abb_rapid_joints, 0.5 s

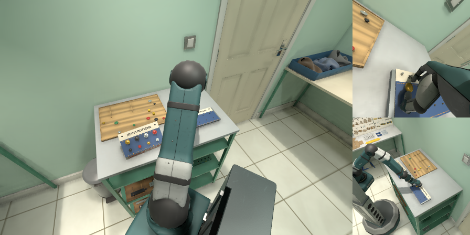R joints 72 39 111 -6 0, 248 -537 27, 0 0 -100, 31 -95 0, 18, tips 17 23 107, 17 69 107, 6 45 64. Torso joints 655. Base. Head -60 46. Camera -20 103 748, 35 -60 -72, -87 -50 0
MoveAbsJ [72.2,38.6,110.7,-6.4,0.0], vmax, fine, tool0;
g_MoveTo 18.5;
Set_thumb [16.5,23.1,106.5];
Set_index [17.2,68.6,107.4];
Set_middle [6.3,44.6,63.6];
Set_torso [654.9];
Set_base [0.0,0.0,0.0];
Set_head [-60.1,45.9];

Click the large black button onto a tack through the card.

MoveAbsJ [65.3,34.6,112.6,-4.3,1.5], vmax, fine, tool0;
g_MoveTo 17.5;
Set_thumb [16.6,24.1,106.5];
Set_index [17.2,69.3,107.3];
Set_middle [6.3,43.4,74.0];
Set_base [-0.3,0.0,0.0];
